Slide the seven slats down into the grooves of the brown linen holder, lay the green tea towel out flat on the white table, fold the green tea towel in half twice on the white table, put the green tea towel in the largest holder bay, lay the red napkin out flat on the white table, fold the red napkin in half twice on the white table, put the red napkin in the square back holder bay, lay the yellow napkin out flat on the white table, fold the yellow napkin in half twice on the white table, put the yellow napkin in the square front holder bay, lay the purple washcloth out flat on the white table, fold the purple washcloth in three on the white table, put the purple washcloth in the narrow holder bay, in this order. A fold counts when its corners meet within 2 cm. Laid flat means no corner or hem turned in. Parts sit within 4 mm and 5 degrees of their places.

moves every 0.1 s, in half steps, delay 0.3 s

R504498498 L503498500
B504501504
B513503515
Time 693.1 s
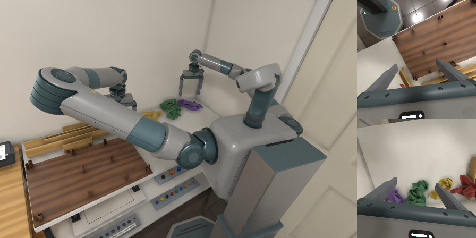C534 R538653556500600500407500463128e615599525 L445653446500600500407500462128e429564364

L500498500 B525505530
L496502502 B535508542
B542510550
B545511553
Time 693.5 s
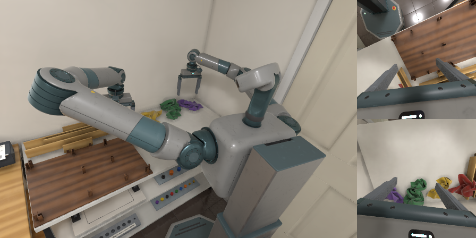C534 R531652557500600501408500460128e611599527 L442652444499600500408499460128e428564363

B543511551
B537509544
B527507533
B514504519
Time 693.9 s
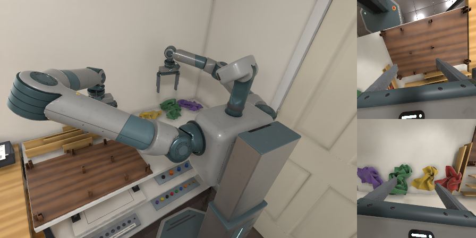C534 R493653563500600500415500447128e580599543 L422653438500600499416500446128e422564355

hold
hold
hold
hold
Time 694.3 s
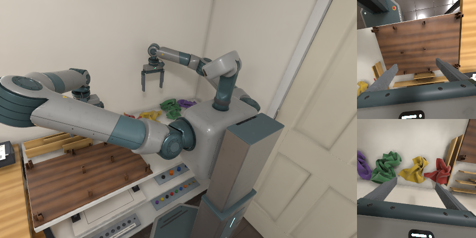C534 R472653563501600500420501440128e557599552 L411653432500600500420500440128e419565348

hold
hold
hold
hold
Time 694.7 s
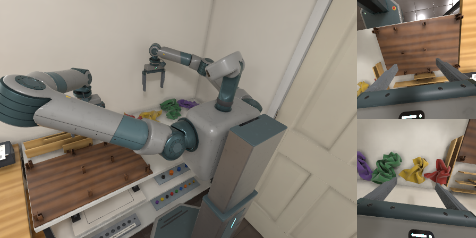C534 R473653562500600500420500440128e556599552 L413653431500600499420500440128e419564348

hold
hold
hold
hold
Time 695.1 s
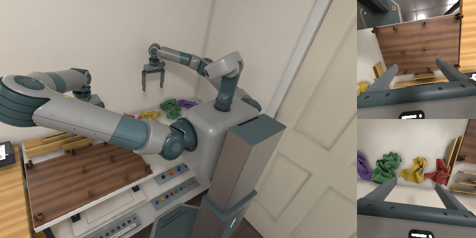C534 R473653562500600500420500440128e556599552 L412653431500600499420500440128e419564348

hold
L500502503500504500497
L495506506500512500490
L486516515500522500500
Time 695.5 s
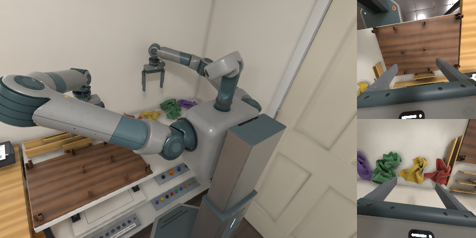C534 R473653562500600500420500440128e556599552 L412653431500600499420500440128e419565349

L479524521500530500492
L474530528500536500500
L473532529500540500492
L470534530502542501500
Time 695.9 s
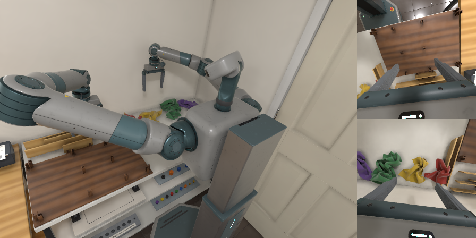C534 R473653562500600500420500440128e556599552 L411654432500600499417500444118e418565350

L470534530502542501493
L470534530502542501500
L470534530502542501492
L471534531502542501500
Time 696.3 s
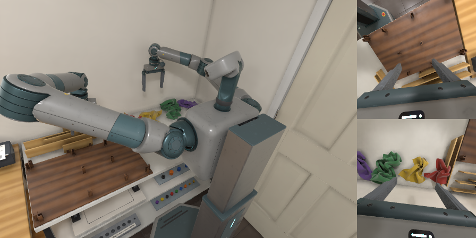C534 R473653562500600500420500440128e556599552 L405661438500600499406500467095e414567356

L470534530502542501492
L470534530502542501500
L470534530502542501492
L470534530502542501500
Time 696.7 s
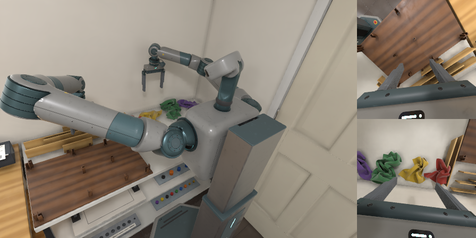C534 R473653562500600500420500440128e556599552 L400667443500600499400500491079e411570362

L471534531500542503492
L470534533500542503500
L470534533500542500492
L470534530500542500500
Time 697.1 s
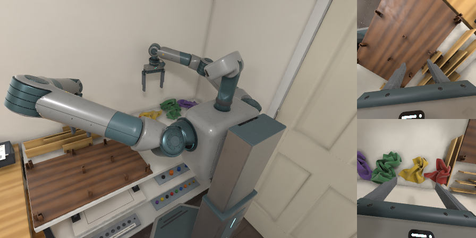C534 R473653562500600500420500440128e556599552 L395672447500600500401500513071e408573369

L470534530502542501492
L470532530502542501500
L471532531502542501493
L471534531502542501500
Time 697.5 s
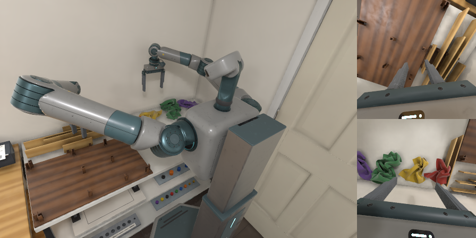C534 R473653562500600500420500440128e556599552 L389678453500600499407500537055e406577376

L471534531502542501493
L471532531502542501500
L474530528502538501497
L480524523502532501500
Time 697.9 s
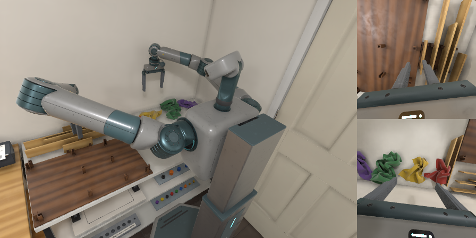C534 R473653562500600500420500440128e556599552 L383685459500600500421500561033e404581383

L487516517502522501500
L493508510
L499502504499506502500
hold
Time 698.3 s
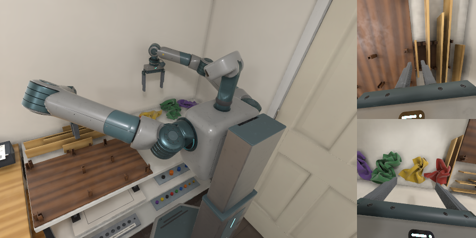C534 R473653562500600500420500440128e556599552 L379690463500600500435500576030e403586389

hold
hold
hold
hold
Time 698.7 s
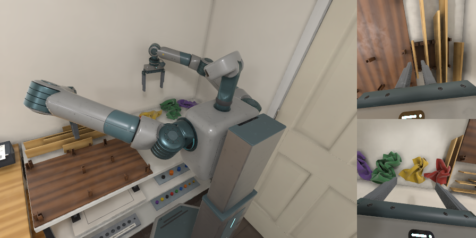C534 R473653562500600500420500440128e557599552 L378692464500600500439500580030e402587391

L504494498
hold
L504494498
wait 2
L504504498502500501503
L504510498502500501497e500504510
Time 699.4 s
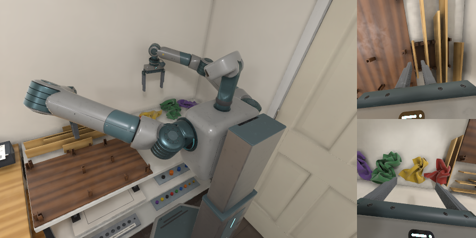C534 R473653562500600500420500440128e556599552 L378691464499600500439500579030e403586391

L504524498e499508514
L504534498
L504544498
L502548497500500500496
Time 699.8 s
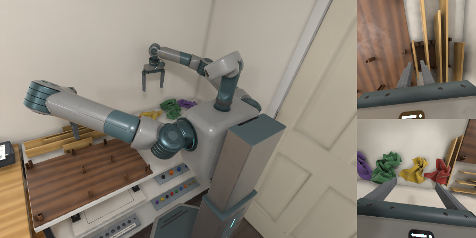C534 R473653562500600500420500440128e556599552 L378693464499600500439499579027e402587390

L502548497
L502544497e497520523
L504534498e499514522
L504524498e499510517
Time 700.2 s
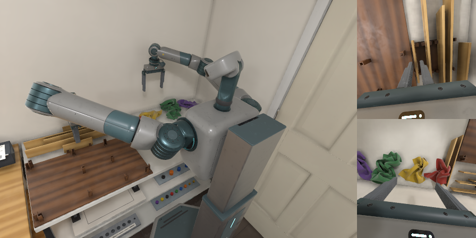C534 R473653562500600500420500440128e556599552 L378700463499600500439500579023e402589393

Le499508512
L501504498502502501503
hold
hold
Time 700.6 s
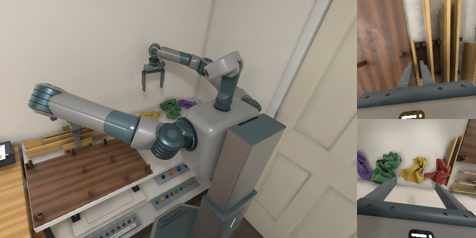C534 R473653562500600500420500440128e557599552 L378706463499600500439500579023e402591395

L503498500500500500500
L503498500500498500503
L503496500500498500496
L503496500500500500500
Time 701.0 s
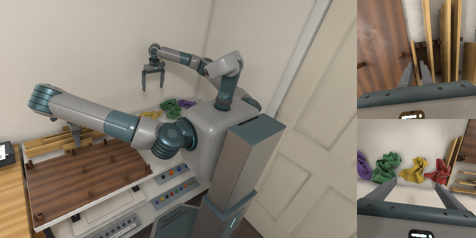C534 R473653562500600500420500440128e557599552 L378707463499600501440499580026e401592395

hold
hold
hold
L503498500500500500478
hold
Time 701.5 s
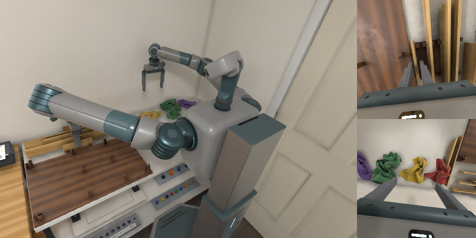C534 R473653562500600500420500440128e557599552 L378707463499600501440499580022e401592395

hold
hold
hold
hold
L503488500
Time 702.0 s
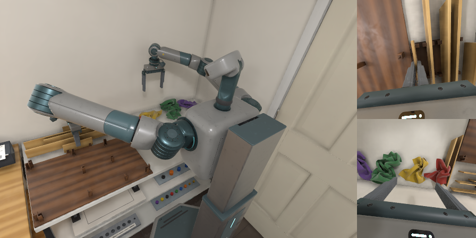C534 R473653562500600500420500440128e557599552 L378707463499600500440499580007e401592395

L504476498
L504456498
L502440497
L506430495
L512430491
L525440481
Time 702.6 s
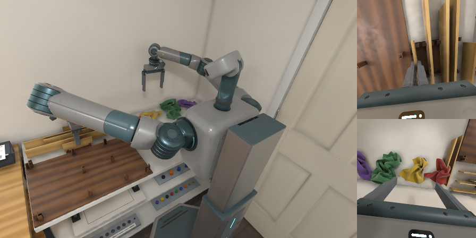C534 R473653562500600500420500440128e557599552 L378704463499600501440499580007e402590394

L540456468
L559474452
L575486441
L583494435
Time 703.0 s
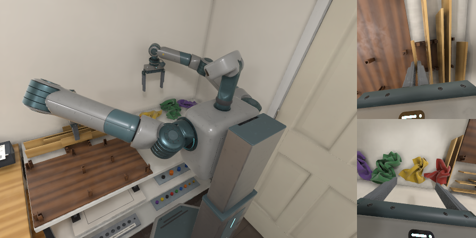C534 R473653562500600500420500440128e557599552 L379693462499600501440499580007e403585389

L587498433
L586500430
L586500430
L587498433
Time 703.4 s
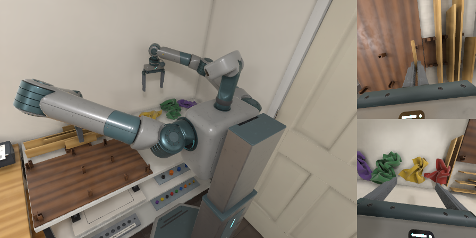C534 R473653562500600500420500440128e557599552 L390690453499600501440498580007e404581379

L587500433
L579502439
L568506447
L551512463
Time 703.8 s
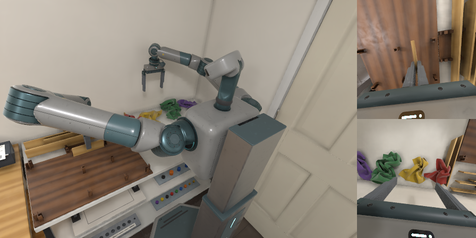C534 R473653562500600500420500440128e556599552 L403691443499600501440498580007e406580367

L534516475
L517516488
L508512496
L503508500
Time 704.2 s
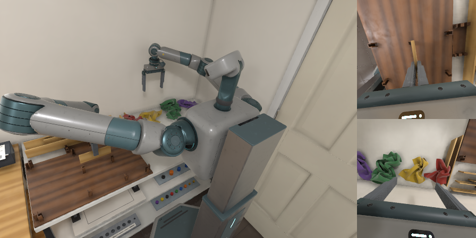C534 R473653562500600500420500440128e556599552 L416692433499600501440499580007e407582359

L503502500
hold
hold
L501498498500498500500
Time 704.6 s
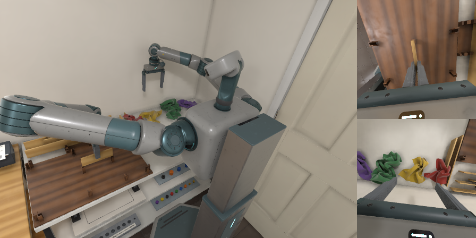C534 R473653562500600500420500440128e556599552 L418695432499600501440499580007e406583359

L501500498
L501502498
L503506500
L503508500
L503508500
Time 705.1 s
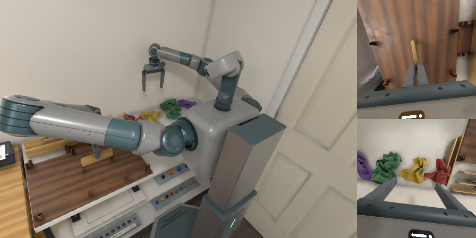C534 R473653562500600500420500440128e556599552 L418695432500600501439499579007e406583359

L503508500
L503508500
hold
hold
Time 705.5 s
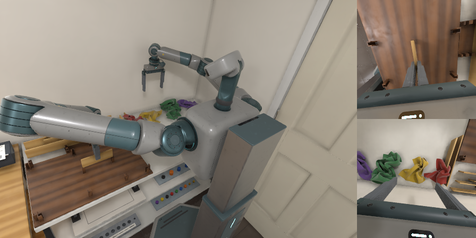C534 R473653562500600500420500440128e556599552 L418696432500600501439499579007e406584360

hold
L501498498
hold
hold
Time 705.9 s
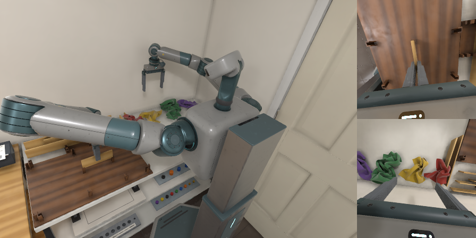C534 R473653562500600500420500440128e556599552 L418698432500600501439499579007e406584360

hold
L503508500
L503518500
L503526500
L502528501
L502528501
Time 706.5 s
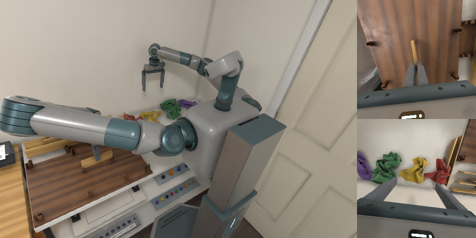C534 R473653562500600500420500440128e556599552 L418699431500600501439499579007e406584360

L502526501
L503520500
L503512500
L501508498
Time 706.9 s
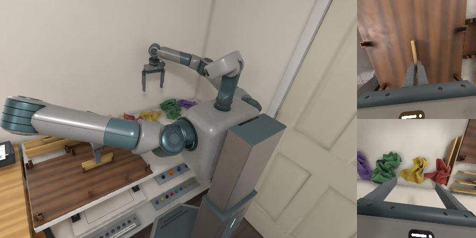C534 R473653562500600500420500440128e556599552 L418704432500600500439500580007e405586363

L501508498
hold
hold
hold
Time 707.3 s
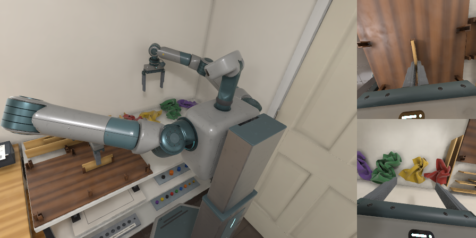C534 R473653562500600500420500440128e556599552 L418706432500600501439499580007e404587364

L501506498
L503504500500498500515
L503502500500498500510
L503498500500498500517
L504484501
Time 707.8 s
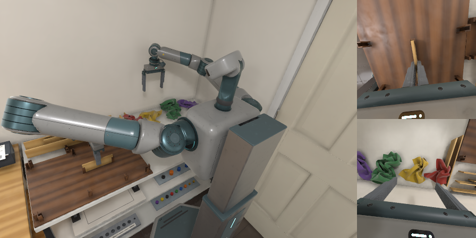C534 R473653562500600500420500440128e556599552 L418706432500600500439499580007e404587365

L506472499
L506458499
L504448498
L501446498
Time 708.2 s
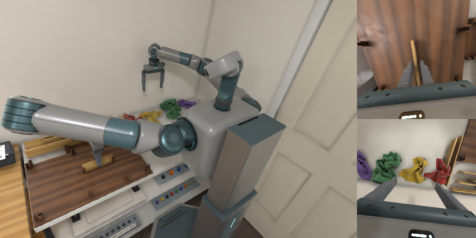C534 R473653562500600500420500440128e556599552 L418706432500600500439500579024e404587365

L501452498
L503468500
hold
hold
